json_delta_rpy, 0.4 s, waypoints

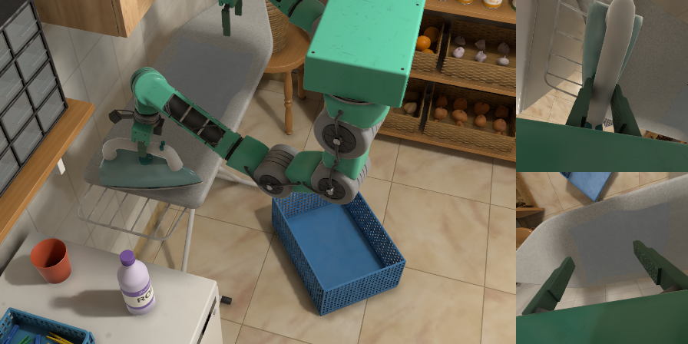R 471 -393 1093, 0 0 -100, 0 100 0, 104. L 547 144 1021, 20 2 -98, 14 -99 0, 29. Base. Camera -80 1118 2218, 19 -63 -76, -96 -29 0

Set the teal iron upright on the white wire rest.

{"right": {"position": {"x": 1.1, "y": 0.3, "z": 0.1}, "rotation": {"roll": 0.0, "pitch": -0.1, "yaw": 0.0}}, "left": {"position": {"x": 18.3, "y": 84.6, "z": -0.7}, "rotation": {"roll": 0.1, "pitch": -0.8, "yaw": -5.7}, "grip": 0.00}}
